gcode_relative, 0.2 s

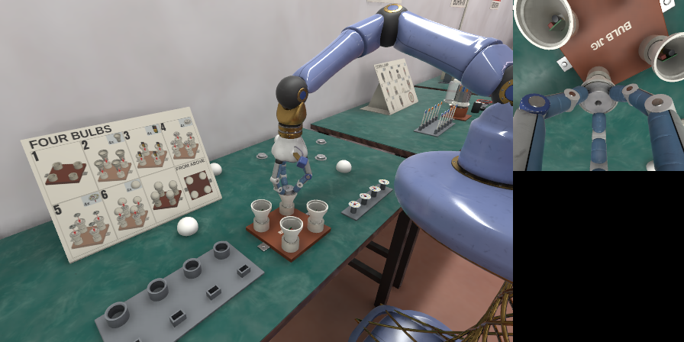R 433 237 96, 0 0 -100, 84 54 0, 31, tips 0 -23 146, 20 12 147, -20 13 147. Base. Camera -12 718 491, 68 -57 -47, -65 -76 -2

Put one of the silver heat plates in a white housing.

G91 G1 X0.0 Y0.0 Z0.0 A0.0 B0.0 C0.0 S32.9
M100 (thumb) 0.0 -1.0 0.5
M100 (index) 3.5 1.6 0.5
M100 (middle) -3.2 1.5 0.5
